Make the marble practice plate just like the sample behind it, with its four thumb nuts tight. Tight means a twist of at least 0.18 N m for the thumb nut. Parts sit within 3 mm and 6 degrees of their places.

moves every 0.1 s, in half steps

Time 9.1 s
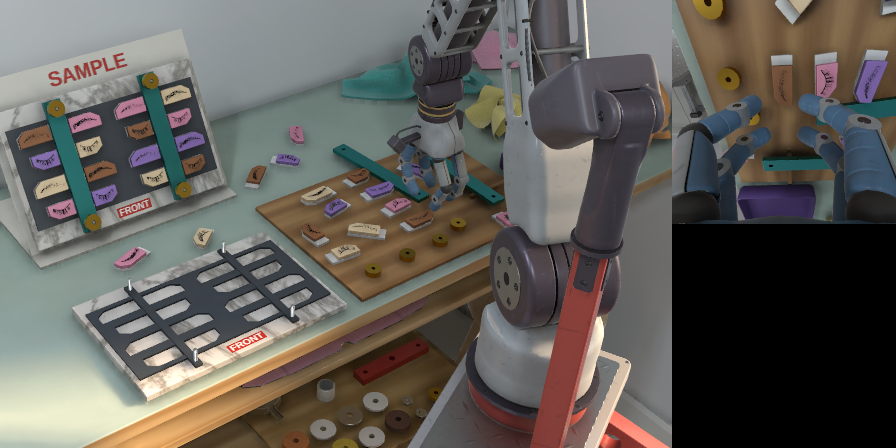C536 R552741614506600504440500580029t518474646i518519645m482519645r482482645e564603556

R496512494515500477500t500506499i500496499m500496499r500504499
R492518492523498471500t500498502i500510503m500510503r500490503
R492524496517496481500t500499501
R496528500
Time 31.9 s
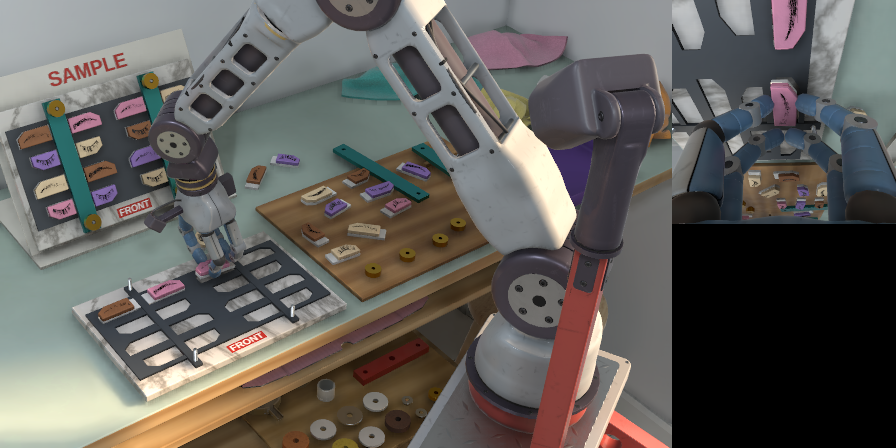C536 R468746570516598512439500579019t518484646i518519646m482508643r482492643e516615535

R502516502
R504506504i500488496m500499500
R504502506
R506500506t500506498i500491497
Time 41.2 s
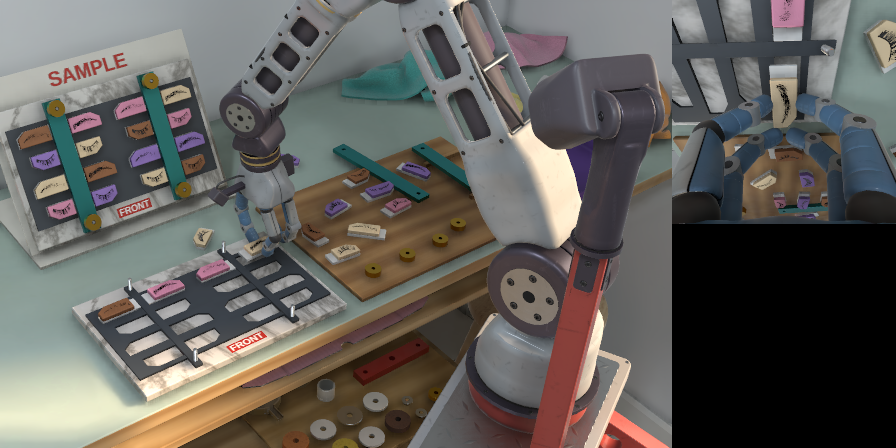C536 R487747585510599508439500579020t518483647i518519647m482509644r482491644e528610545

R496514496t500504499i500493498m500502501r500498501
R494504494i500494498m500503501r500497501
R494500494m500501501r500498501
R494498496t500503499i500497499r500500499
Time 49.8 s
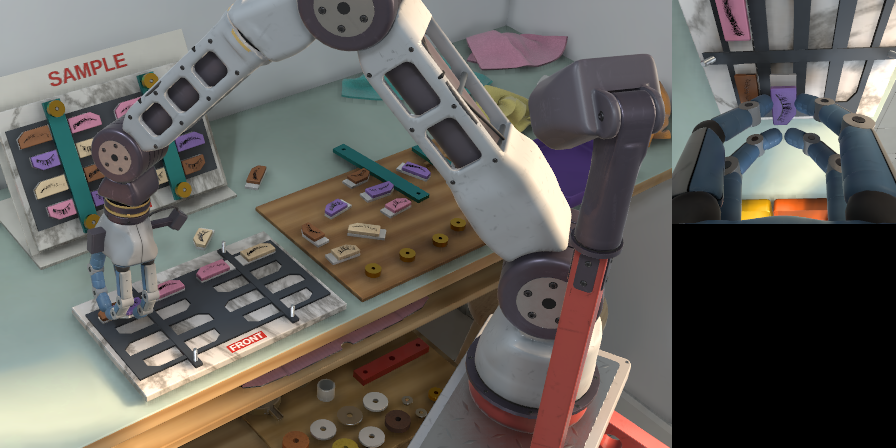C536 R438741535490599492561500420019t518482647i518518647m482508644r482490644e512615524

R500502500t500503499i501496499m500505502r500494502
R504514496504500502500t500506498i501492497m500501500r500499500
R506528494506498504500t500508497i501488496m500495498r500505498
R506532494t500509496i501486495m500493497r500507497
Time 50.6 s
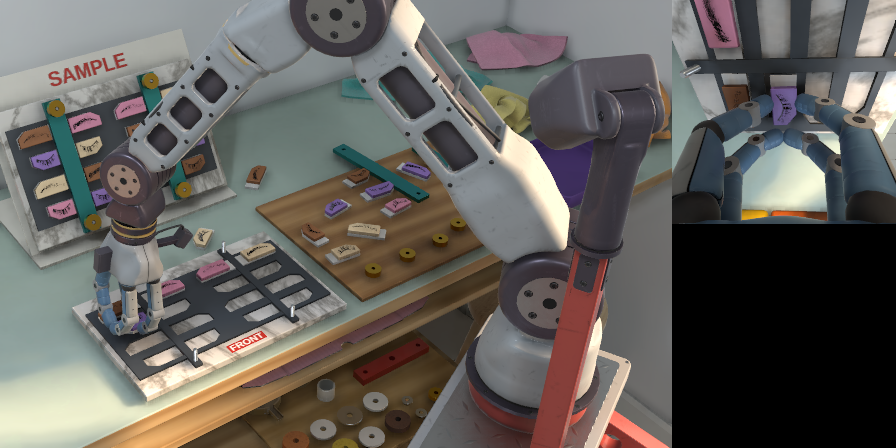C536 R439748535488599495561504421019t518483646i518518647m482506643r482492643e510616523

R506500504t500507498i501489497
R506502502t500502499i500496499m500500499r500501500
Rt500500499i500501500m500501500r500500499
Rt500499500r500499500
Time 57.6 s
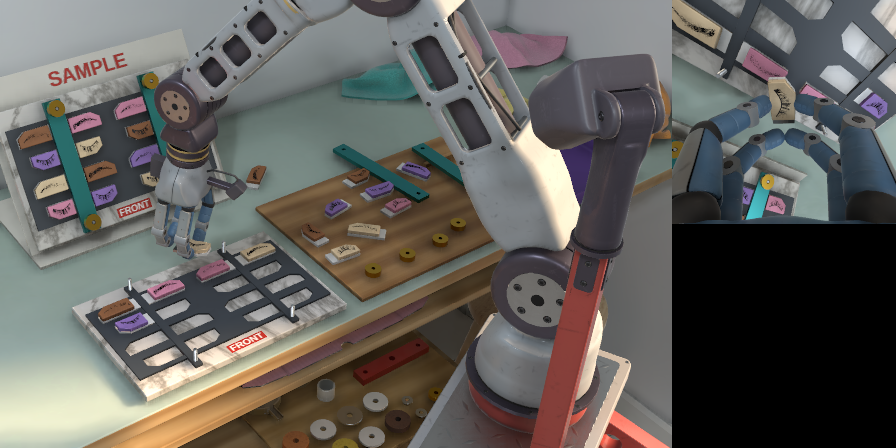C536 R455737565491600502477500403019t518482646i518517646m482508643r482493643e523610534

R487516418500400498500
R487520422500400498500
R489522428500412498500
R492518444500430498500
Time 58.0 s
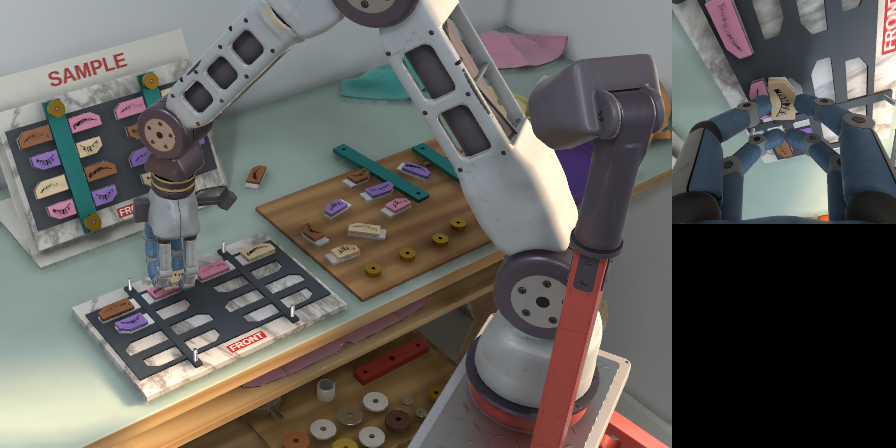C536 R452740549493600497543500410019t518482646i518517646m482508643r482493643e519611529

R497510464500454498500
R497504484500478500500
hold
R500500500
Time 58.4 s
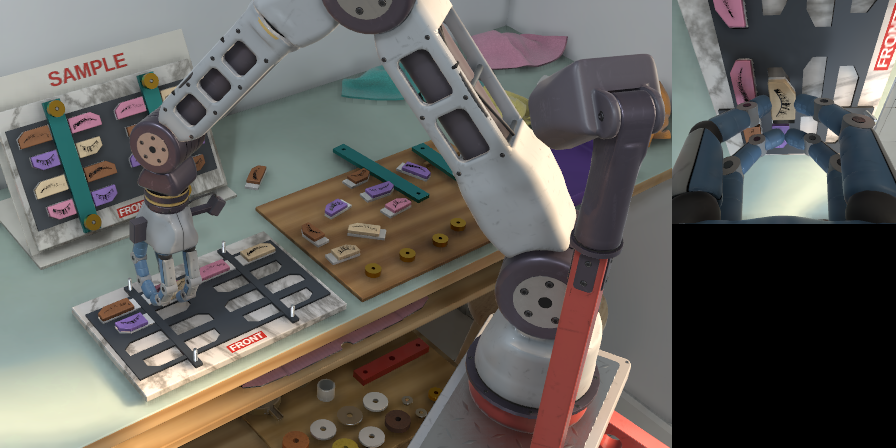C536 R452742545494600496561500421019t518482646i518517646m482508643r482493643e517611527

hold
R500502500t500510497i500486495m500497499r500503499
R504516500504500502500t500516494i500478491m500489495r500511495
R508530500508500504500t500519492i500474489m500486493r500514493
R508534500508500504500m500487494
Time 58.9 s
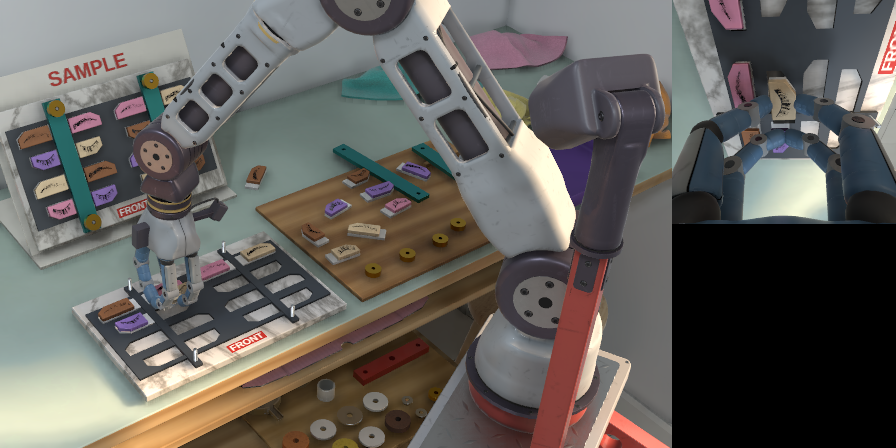C536 R452745545493600499561503421018t518483646i518517646m482506642r482495642e517612527

R502528502t500516493i500476490m500490495r500510495
R498518500t500515495i500479492m500493497r500507497
R496508498t500513495i500481493m500495498r500505498
R496502496i500482493m500496498r500504498
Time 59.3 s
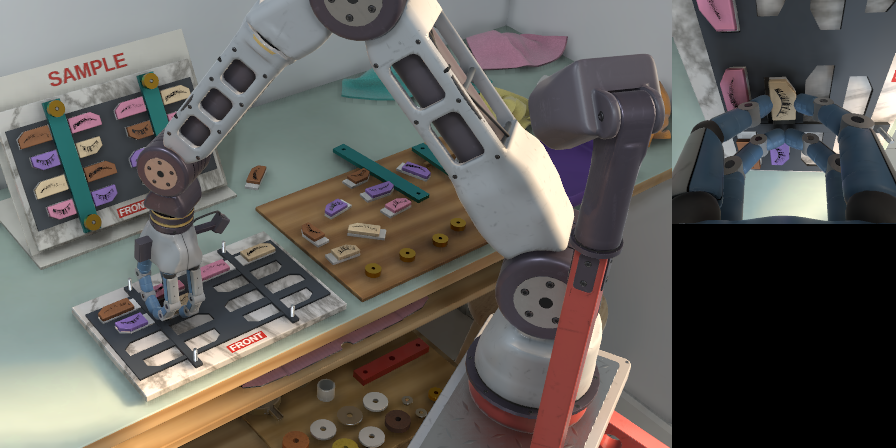C536 R452749545492600500561505421018t518483646i518517647m482506642r482494643e515613527

R496500496t500509497i500487496m500497499r500503499
R496500498t500503499i500495499m500499500r500501500
Rt500499500i500500499m500500499r500500499
Ri500500499m500500499r500500499
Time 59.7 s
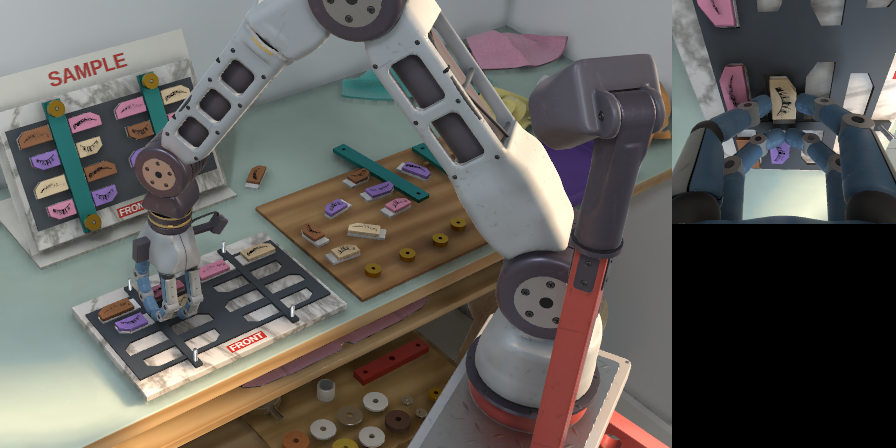C536 R452749544492600500561505421021t518482647i518518647m482507643r482493643e514613526

Rt500499500i500500499m500501500r500499500
Rt500499500i500501500m500501500r500499500
Rt500497500i500502500m500503500r500497500
Rt500497500i500503500m500503500r500497500
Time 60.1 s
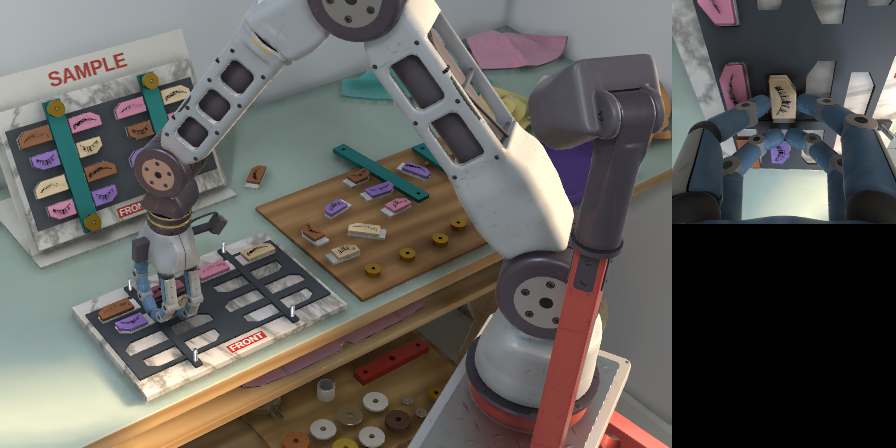C536 R452749544492600500561505421024t518480647i518520647m482509642r482492643e514613526

Rm500505501r500495501
Rm500508503r500491503
Rt500501500m500509503r500491503
R502496500504502510500m500507503r500492503
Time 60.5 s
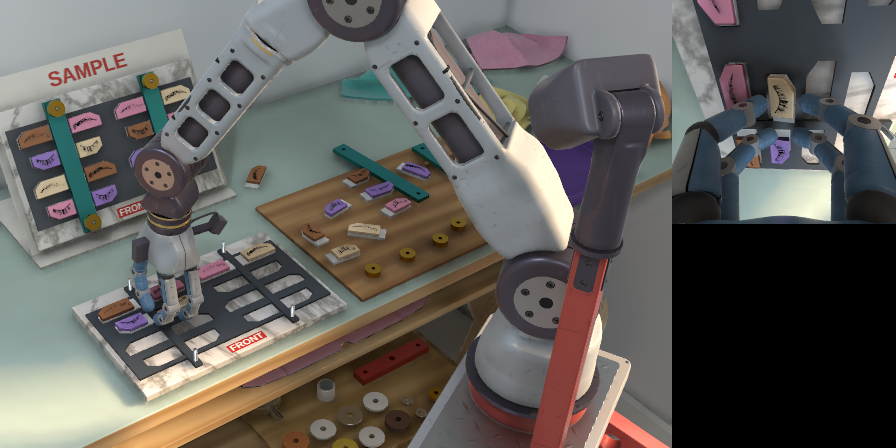C536 R452749544492600500561505421028t518478647i518522647m482516645r482484645e514613526

R502494500509502518500m500505502
R500494502509502516500r500497501
R494500508
R492502510m500501500
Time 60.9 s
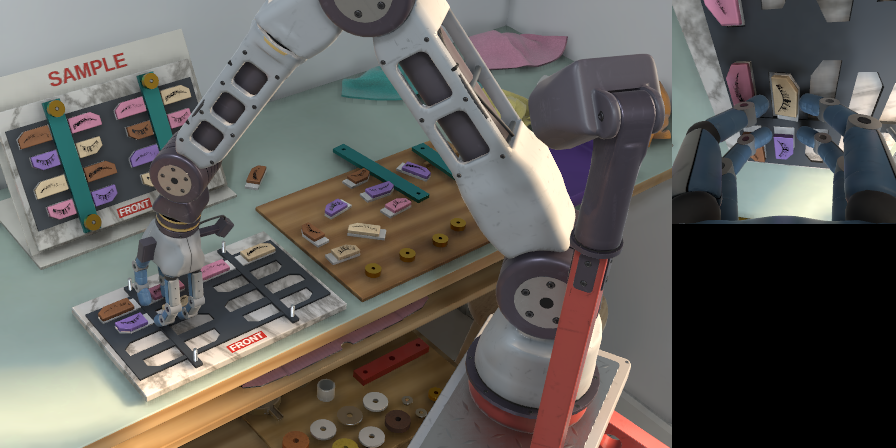C536 R451748545483598505559514421028t518479647i518522647m482521647r482479647e517611525

R492500510t500499500
R498494504m500501500
R502488500
R502490498
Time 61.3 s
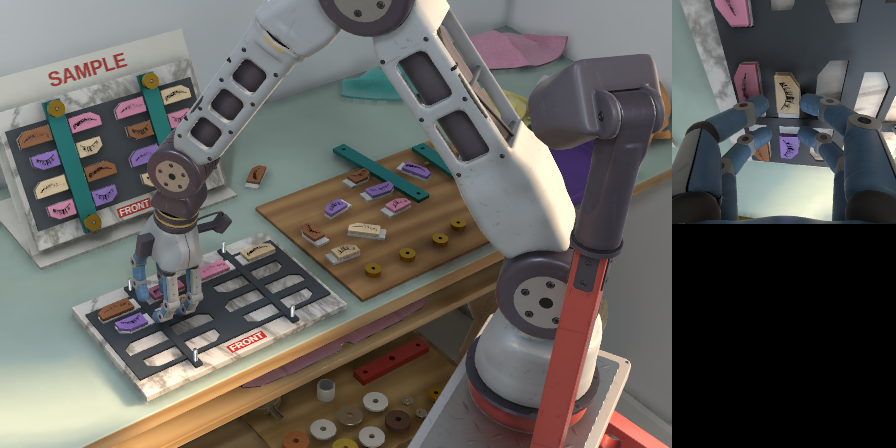C536 R451747546484598505559514421028t518478647i518522647m482522647r482479647e517611526

hold
R500498500
hold
hold
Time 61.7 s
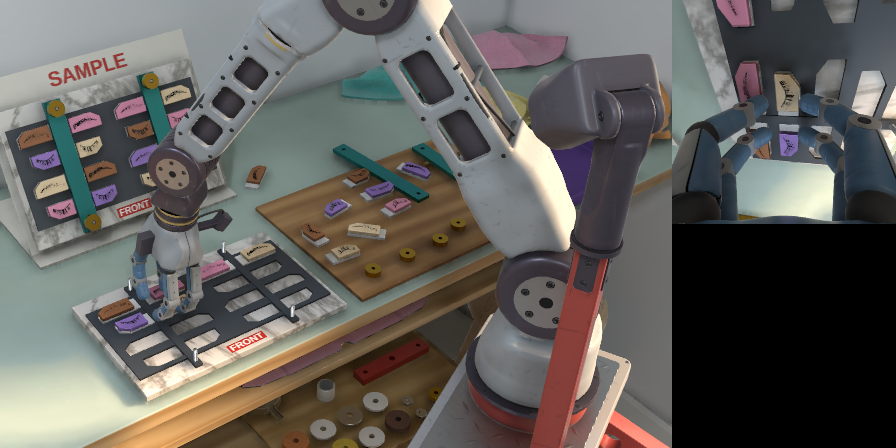C536 R451746546484598505559514421029t518478647i518522647m482522647r482479647e518611525

R500492500
R500484502500504500500t500498500i500501500m500502500r500497500
R506474508498522500500
R515470515498544500500r500498500
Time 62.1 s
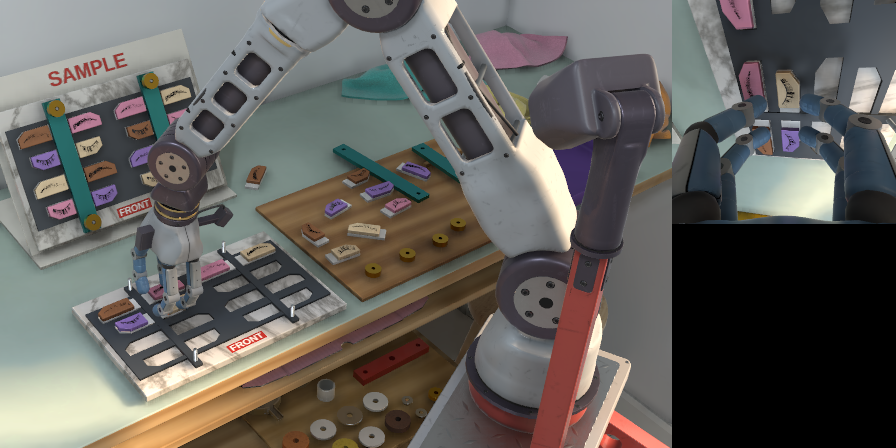C536 R451744547484599506555514417031t518476647i518523647m482523647r482477647e519609525

R525468523498574500500i500501500
R533470531498596498500
R541478536496608498500
R544486538496612500500
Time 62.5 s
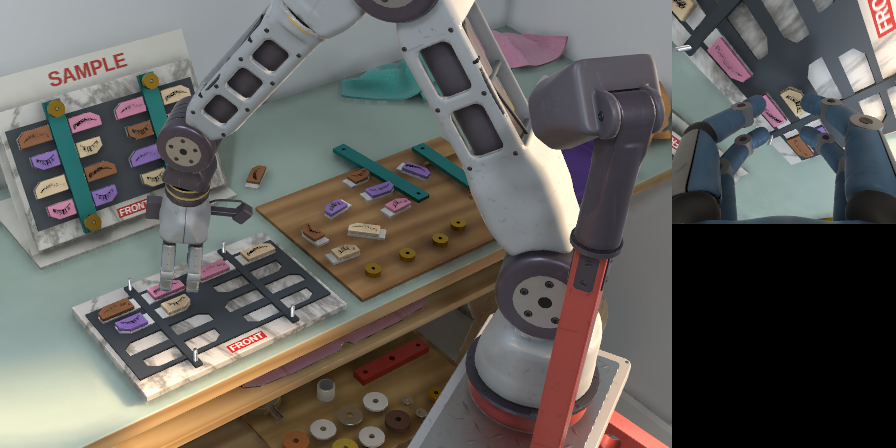C536 R457738553490599512498512401032t518476647i518524647m482524647r482476647e525606525

R546494538498612502500
R546496540498612502500
R546498542498610502500
R544500544498610502500
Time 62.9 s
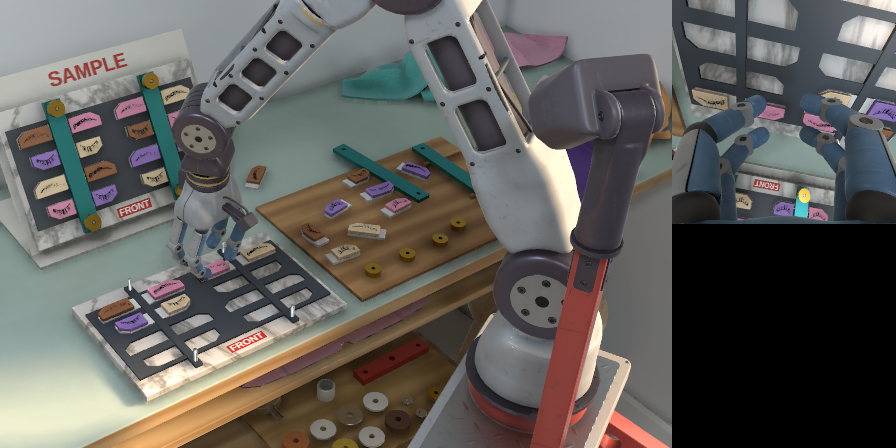C536 R467737561499599514429509431032t518476647i518524647m482524647r482476647e527605527

R546500544498610502500
R548500544500612502500
R550500542500612502500
R548500540502610502500
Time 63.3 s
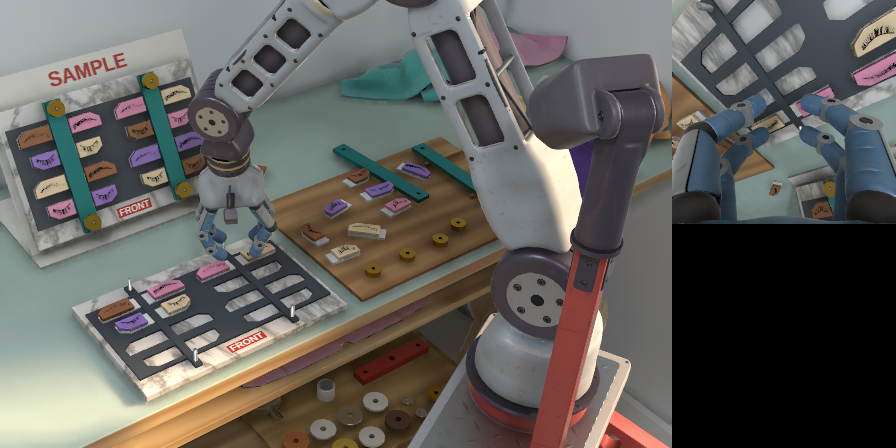C536 R477737569507599511400507501032t518476647i518524647m482524647r482476647e530605532

R546500542502610504500
R546500544502610502500
R546502546502612502500
R546502542504610502500
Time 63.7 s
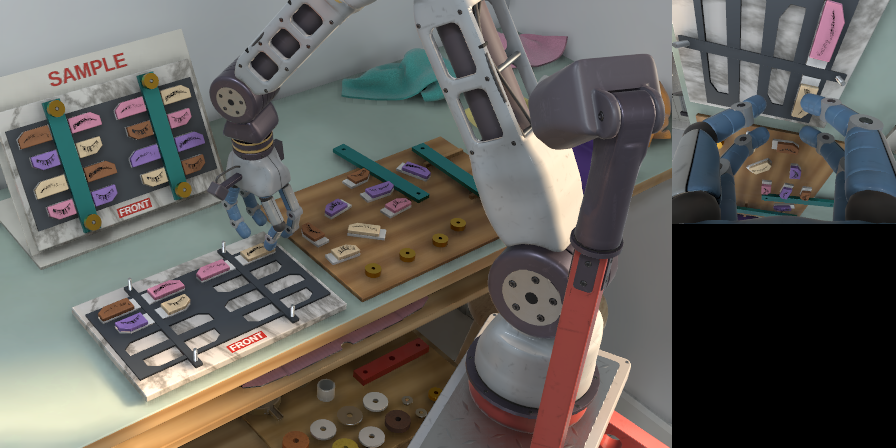C536 R487737578512599505429505570032t518476647i518524647m482524647r482476647e533605538

R548504542504610500500
R548504542504610500500
R546508542504610500500
R546508540504610498500
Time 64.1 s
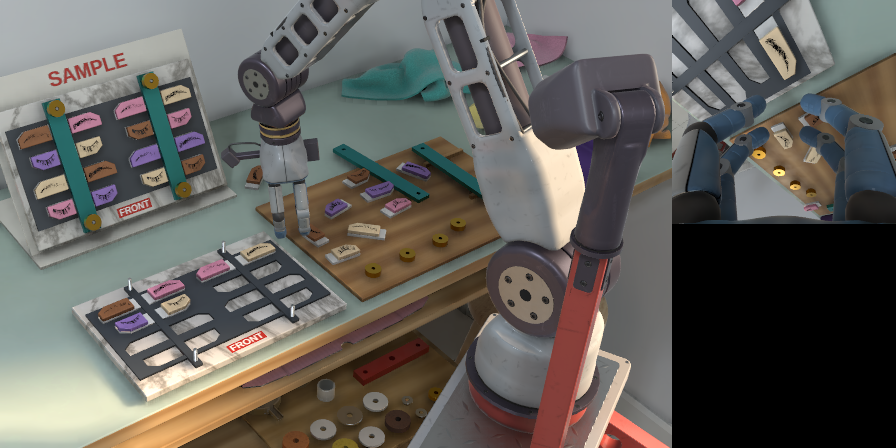C536 R496738586512599498498503600032t518476647i518524647m482524647r482476647e536606544

R546514540502610498500
R544516540502608498500
R537514535504590498500
R529508525502566498500
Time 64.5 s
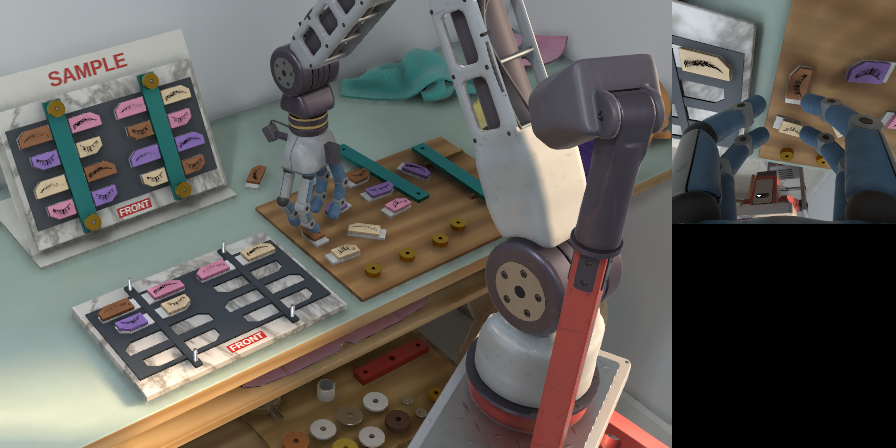C536 R504740593510599491560502580032t518476647i518524647m482524647r482476647e540608551

R517504513502534498500
hold
hold
R500500498500500500500
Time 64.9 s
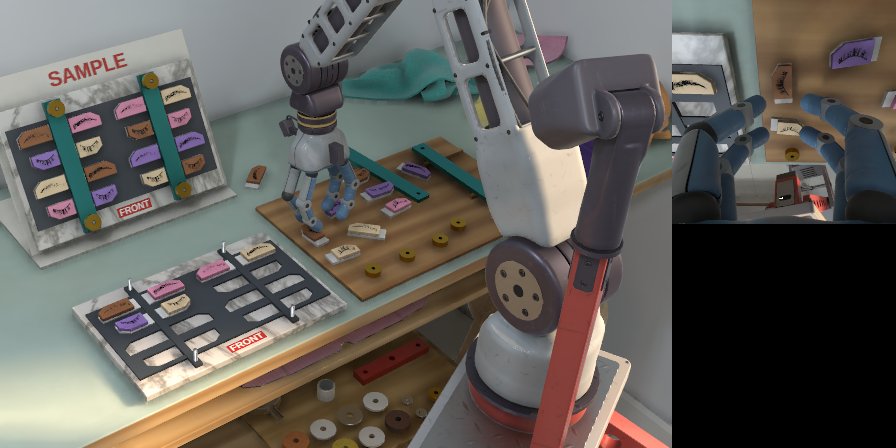C536 R507741595509599490576500565032t518476647i518524647m482524647r482476647e541608553

hold
R500512500500498500500
R502534500500492500500
R502548498500490500500
R502542498
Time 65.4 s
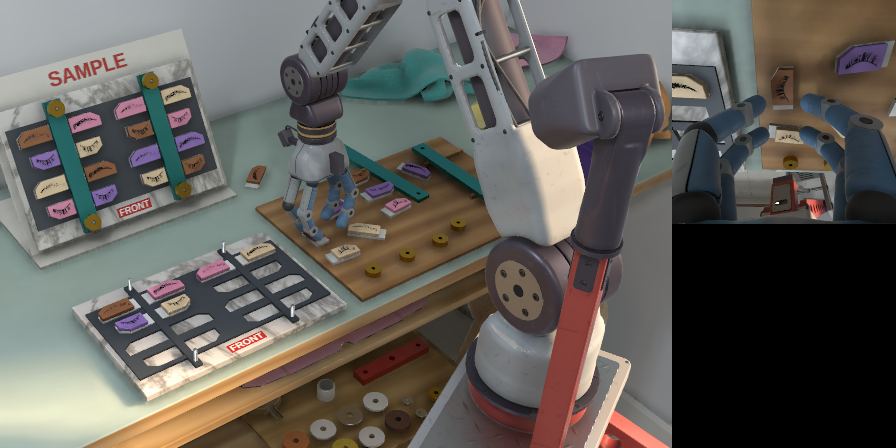C536 R507745595509599490574500567032t518476647i518524647m482524647r482476647e539610555

R502530498t500503500i500496500m500496500r500504500
R500520500t500505500i500495500m500495500r500505500
Rt500505500i500495500m500495500r500505500
R498504500t500505500i500495500m500495500r500505500
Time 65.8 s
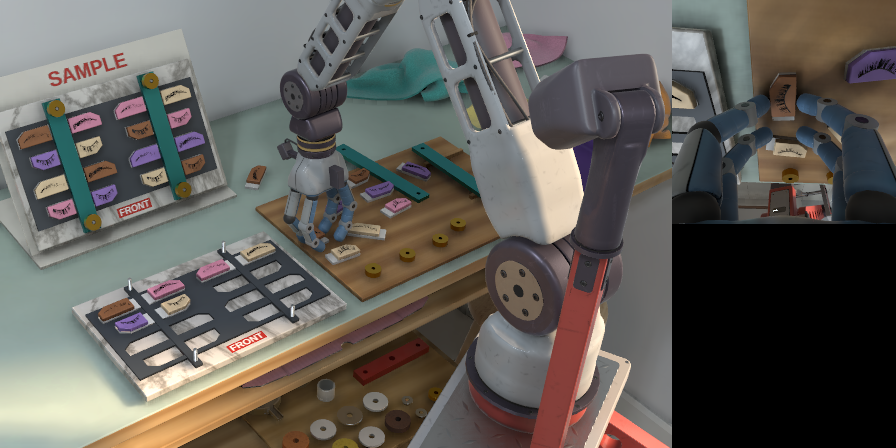C536 R507751595509599490573500568023t518480647i518520647m482520647r482480647e537612558

Rt500503499i500495499m500496499r500505499
Rt500506498i500490497m500491497r500509497
Rt500507497i500487495m500490496r500510496
R500498500
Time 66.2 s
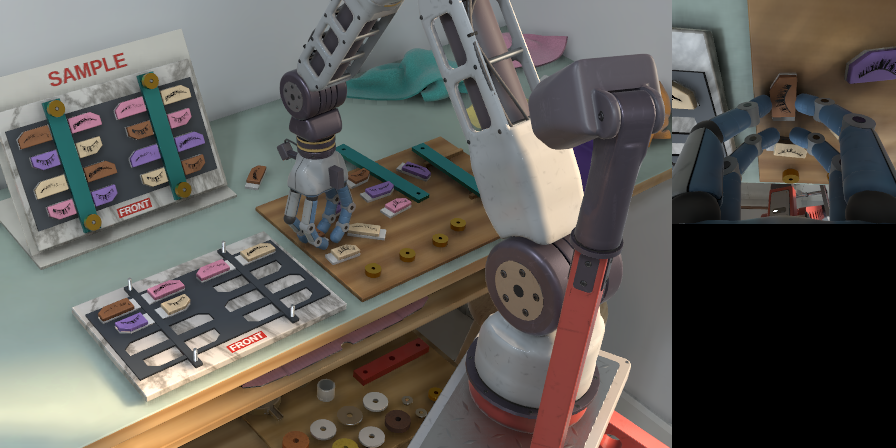C536 R507751595509599491573500568020t518482646i518518646m482511644r482489644e537612558

R500486500t500509497i500488496m500494498r500506498
R498470496500496500500m500497499r500503499
R487454486500480500500
R471446475500458502500
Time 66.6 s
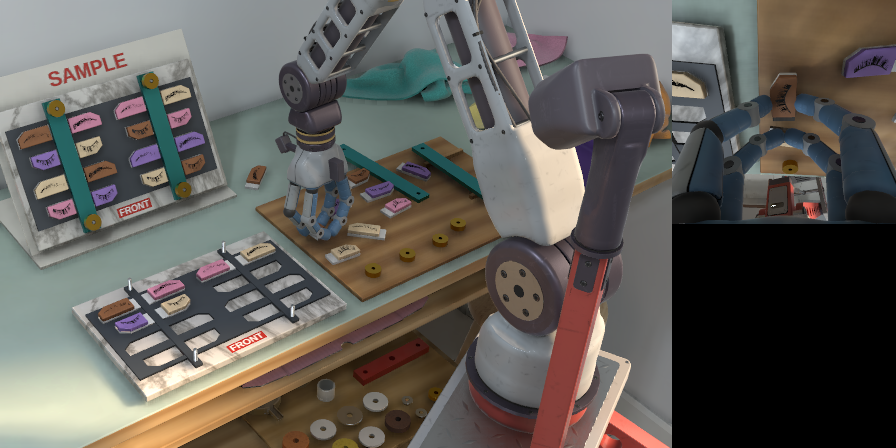C536 R506746594509599491570500572019t518482646i518518646m482507643r482493643e538610554

R452444454502430502500
R440452436502408504500
R431470425500396504500
R427492423498394504500
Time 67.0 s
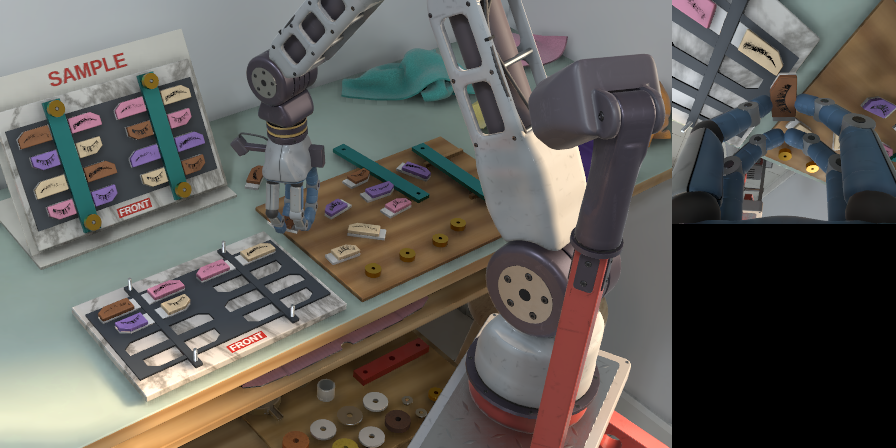C536 R497737584510599497527500596019t518482646i518518646m482507643r482493643e537605542

R425512421498396504500
R427524421498400504500
R440526436498416504500
R456522454498438504500
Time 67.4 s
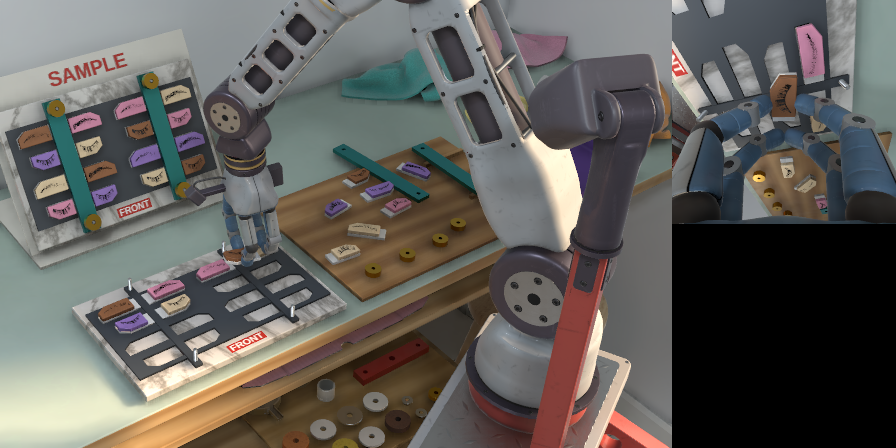C536 R482740569508600503457500590019t518482646i518518646m482507643r482493643e529606535

R479514477498466502500
hold
hold
hold
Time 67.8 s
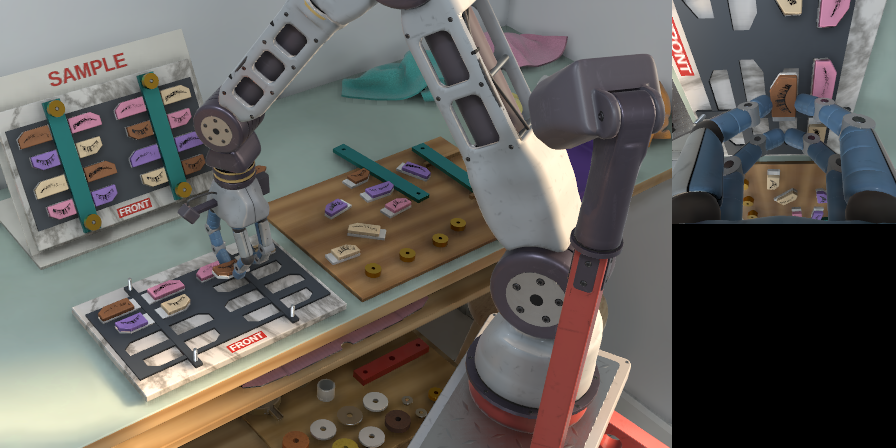C536 R478742565506600504439500579019t518482646i518518646m482507643r482493643e527607534

hold
R500516500502500504500t500509497i500486495m500497499r500503499
R500532500504502508500t500510497
R500538500
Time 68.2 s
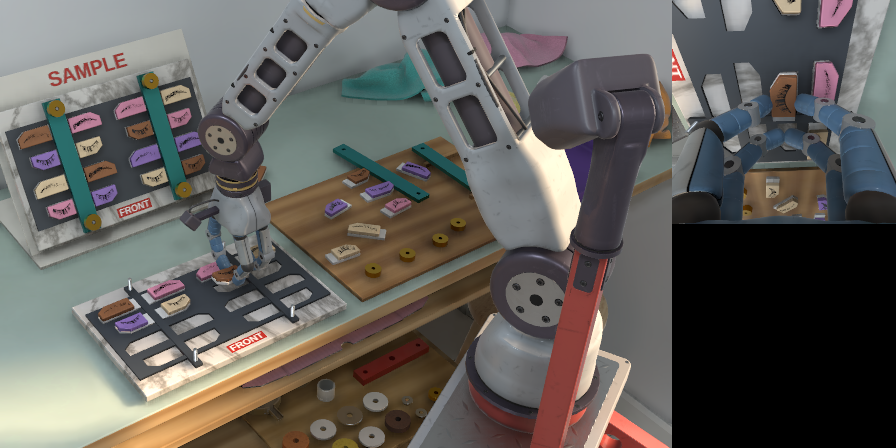C536 R478746565503600506440497580019t518483646i518518646m482507643r482493643e526608534

R500528502t500509497
R502518504t500508497i500488496m500499500r500501500
R506506504t500506498i500490497m500501501r500499501
R508502504i500491497m500502501r500498501
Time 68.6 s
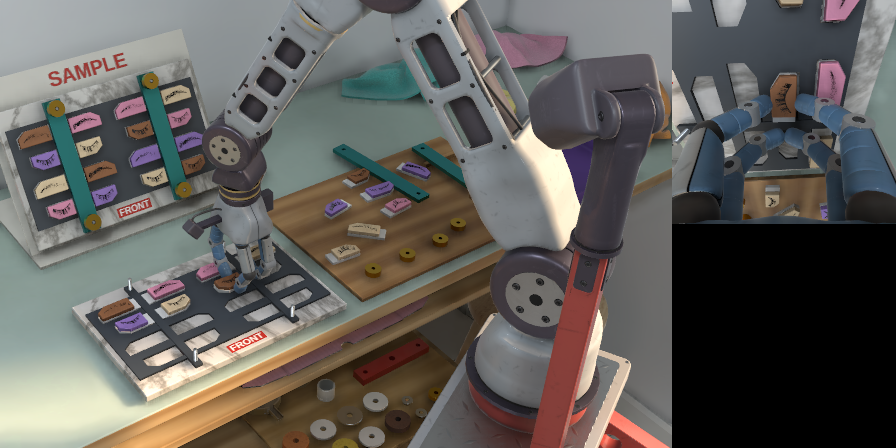C536 R478749565503600506440497580019t518482647i518518647m482508644r482493644e524609536

R506500504t500504498i500494498
R504500502t500501500i500498500m500500499r500500499
Rt500501500i500501500
Rt500499500
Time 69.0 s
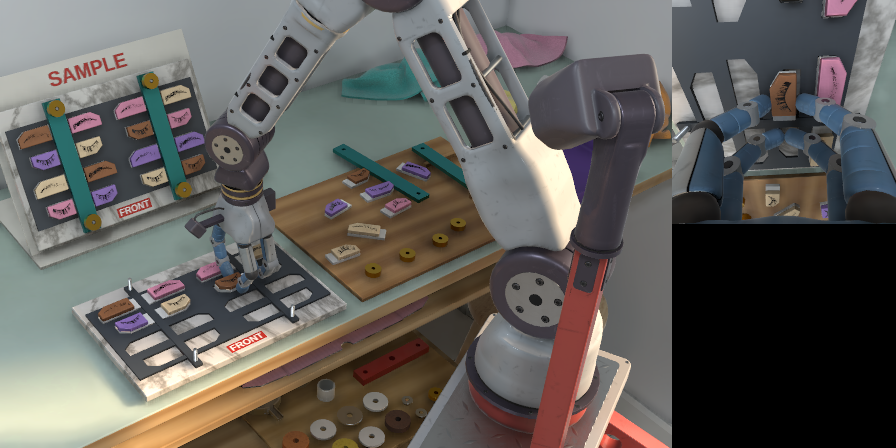C536 R479749566503600506440497580022t518481647i518519647m482508643r482492643e525609536

Rm500501500r500499500
Rt500499500i500501500m500502501r500498501
Rt500497500i500503500m500504501r500496501
Rt500496500i500504500
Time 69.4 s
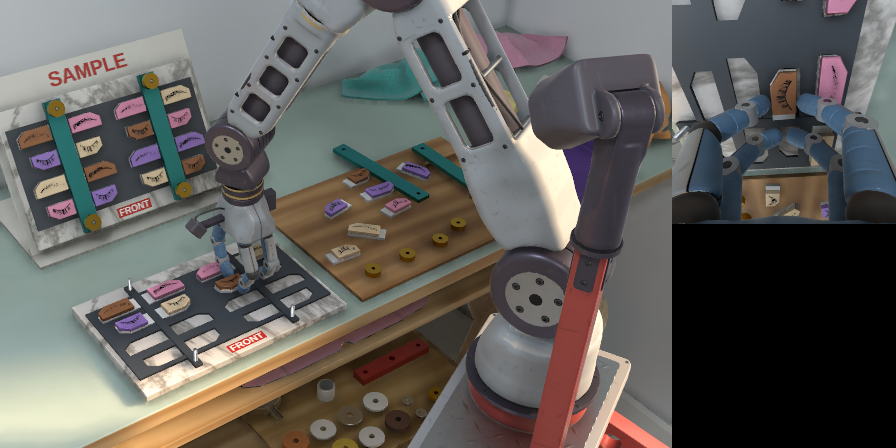C536 R479749566503600506440497580026t518479647i518521647m482510644r482490644e525609536

Rt500496500i500502500m500503500r500497500
Rt500499500m500506501r500494501
R500500500502498500500t500501500i500499500m500508502r500492502
R500496498512498504500m500507502r500492502
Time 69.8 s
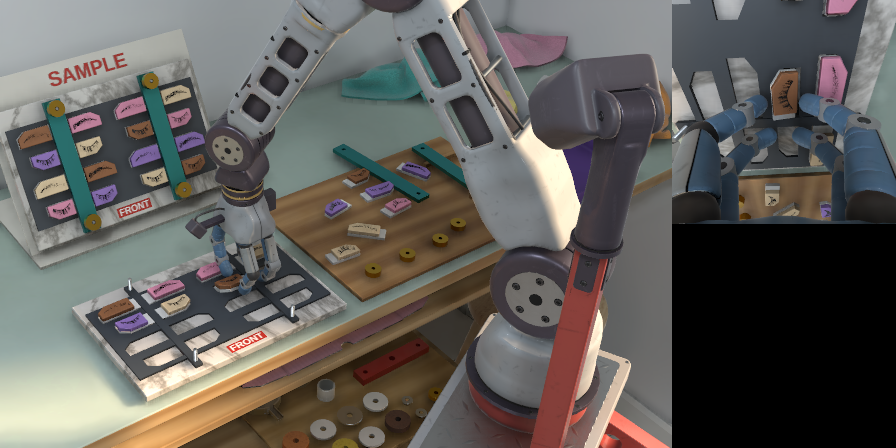C536 R479749566503600507439496579029t518477647i518522647m482517645r482483645e525609536

R498494496522498507500m500505502
R496494498518498505500m500503501r500497501
R494500504m500502501r500498501
R492500510
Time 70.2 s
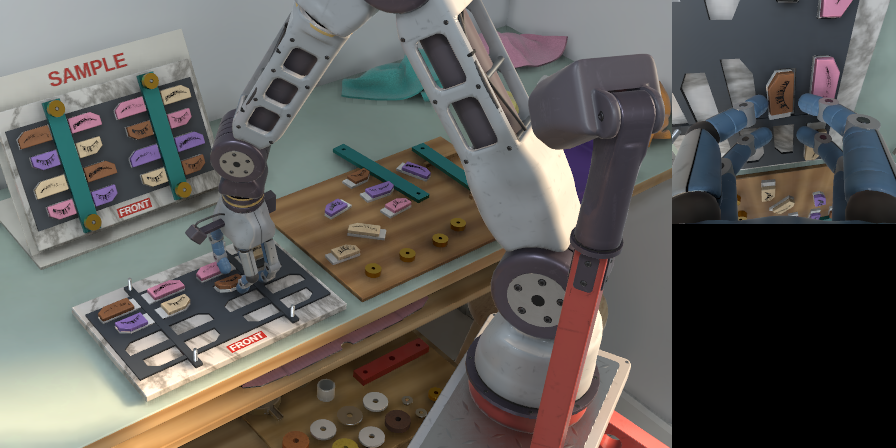C536 R478748566500599517439487578028t518478647i518522647m482521647r482479646e525608533

R492498512m500501500
R496494506
R502490500
R502492496
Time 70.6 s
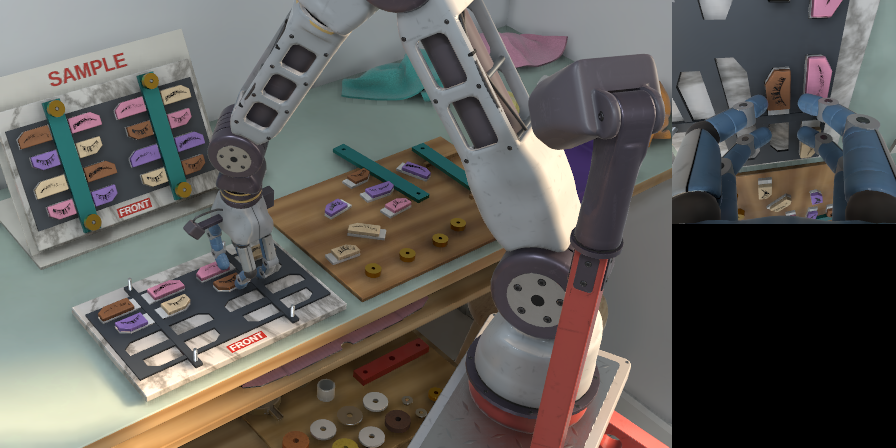C536 R478747567500599517439487578028t518478647i518521647m482522646r482479647e526607533

R502496498
hold
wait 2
R504484500500508500500t500498500i500502500m500502500r500497500
R510468504498520500500
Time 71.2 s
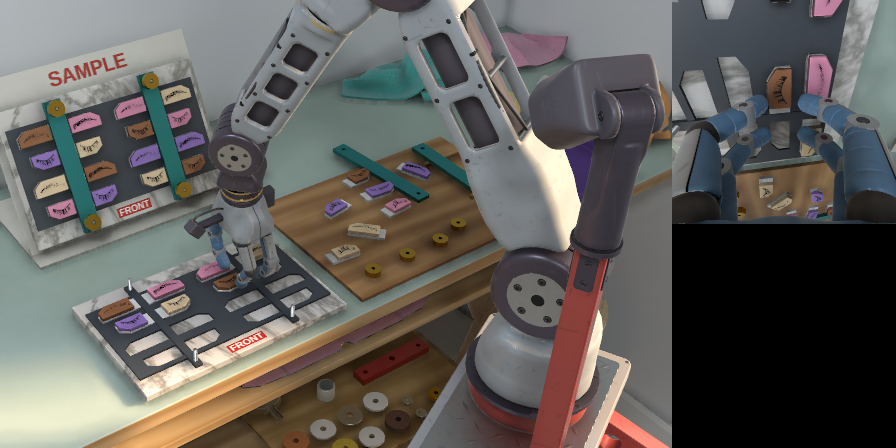C536 R478746567500599517440487579028t518477647i518522647m482522646r482478647e527607532

R531458513498534500500i500502500r500498500
R555462524496542498500
R585468535496546498500
R606478546496548498500
